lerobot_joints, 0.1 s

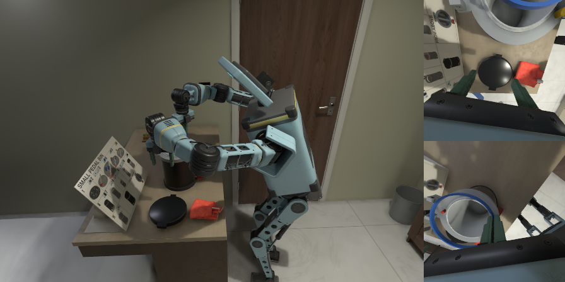R joints 129 -9 -84 58 -76 102 -78, 487 97 1158, 0 0 -100, -54 -84 1, 2. L joints 136 52 -103 90 106 -98 -49, 514 333 1123, 0 0 -100, -100 -6 0, 78. Torso joints 453. Base. Camera 28 1190 1773, 24 -83 -50, -97 -25 -5
{"right_j1.pos": 129.2, "right_j2.pos": -8.6, "right_j3.pos": -84.3, "right_j4.pos": 58.3, "right_j5.pos": -75.7, "right_j6.pos": 102.1, "right_j7.pos": -77.8, "right_grip.pos": 2, "left_j1.pos": 136.4, "left_j2.pos": 51.7, "left_j3.pos": -102.8, "left_j4.pos": 90.4, "left_j5.pos": 105.6, "left_j6.pos": -97.8, "left_j7.pos": -48.8, "left_grip.pos": 71, "t1.pos": 453.4, "forward.pos": 0.0, "left.pos": 0.0, "turn_left.pos": 0.0}

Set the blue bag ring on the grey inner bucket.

{"right_j1.pos": 127.0, "right_j2.pos": -9.9, "right_j3.pos": -85.0, "right_j4.pos": 59.3, "right_j5.pos": -77.3, "right_j6.pos": 99.7, "right_j7.pos": -81.6, "right_grip.pos": 0, "left_j1.pos": 136.4, "left_j2.pos": 51.6, "left_j3.pos": -102.7, "left_j4.pos": 90.4, "left_j5.pos": 105.6, "left_j6.pos": -97.8, "left_j7.pos": -48.7, "left_grip.pos": 71, "t1.pos": 453.4, "forward.pos": 0.1, "left.pos": -0.2, "turn_left.pos": 0.0}
